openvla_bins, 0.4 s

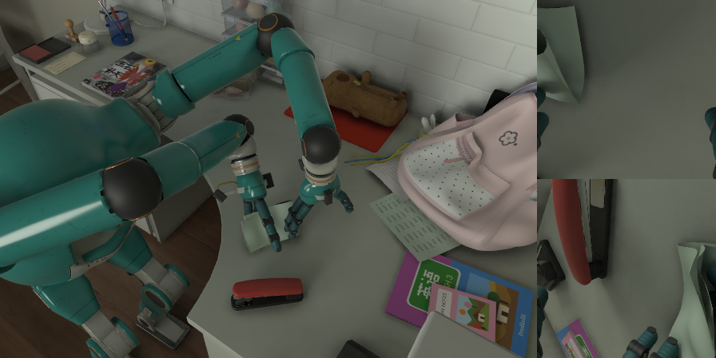R -5 126 932, 26 96 13, -27 -5 96, 126, tips 0 -75 146, 12 74 147, -12 74 146. L 116 90 988, 8 66 75, 92 -33 19, 126, tips 0 75 145, 12 -74 147, -12 -74 146. Camera 829, -1 -69 -73

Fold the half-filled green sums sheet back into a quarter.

128 128 128 128 128 128 255 128 128 128 128 129 128 128 128 128 125 128 140 128 128 128 254 128 128 128 128 128 128 128 128 128
